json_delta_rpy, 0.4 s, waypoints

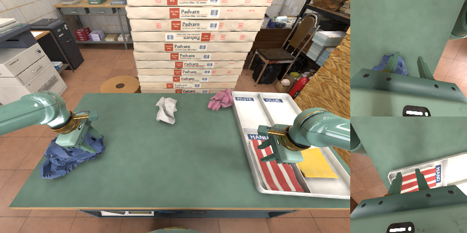R 362 -316 992, 19 9 -98, 98 -5 19, 35. L 398 299 1001, 9 -19 -98, -100 0 -10, 49. Base. Head 0 48. Camera 116 1 1459, 67 0 -74, 0 -100 0

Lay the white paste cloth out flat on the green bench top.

{"right": {"position": {"x": 70.9, "y": 59.4, "z": -9.1}, "rotation": {"roll": 4.4, "pitch": -5.3, "yaw": 2.0}, "grip": 0.24}, "left": {"position": {"x": 66.8, "y": -30.3, "z": -11.2}, "rotation": {"roll": -3.2, "pitch": -6.6, "yaw": -0.8}, "grip": 0.30}, "base": {"forward": -0.1, "left": 0.0, "turn_left": 0.0}, "head": {"pan": -0.1, "tilt": 0.0}}
